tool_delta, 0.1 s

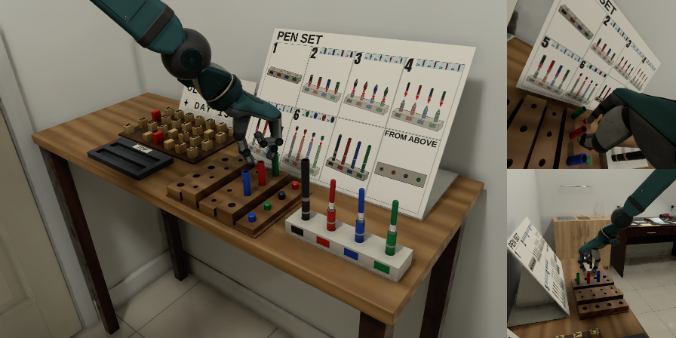R -11 363 706, 0 100 0, 94 0 35, 13, tips 15 27 124, 15 66 125, 6 43 74. Camera 1257, -3 48 87, 100 7 0

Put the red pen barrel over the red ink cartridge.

R500500508500500500501t500499500i500501500m500500501
